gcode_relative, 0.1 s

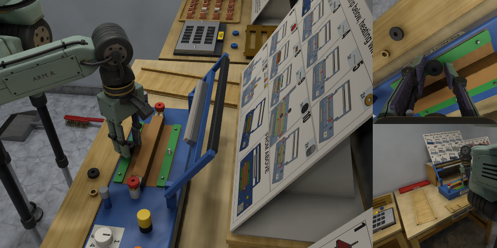R 554 -226 86, 0 0 -100, 54 84 0, 33. Base. Camera 793 -821 660, -13 76 -64, 99 14 -4

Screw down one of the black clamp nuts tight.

G91 G1 X-0.3 Y-0.6 Z0.3 A0.1 B0.0 C6.9 S33.1
